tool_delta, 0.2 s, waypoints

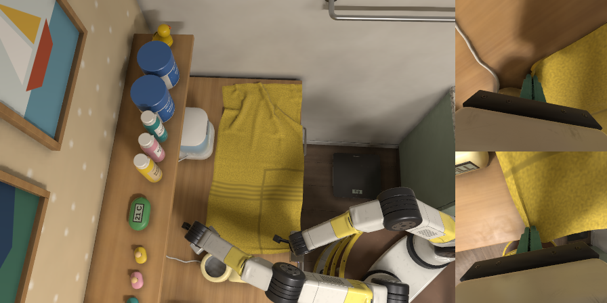R 129 1632 137, -4 100 0, 7 0 100, 2. L -207 1632 159, 4 100 -4, 75 0 66, 2. Camera 2526, -8 94 32, 100 8 0

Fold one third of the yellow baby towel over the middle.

R499500500500500500498 L500499501500500500498
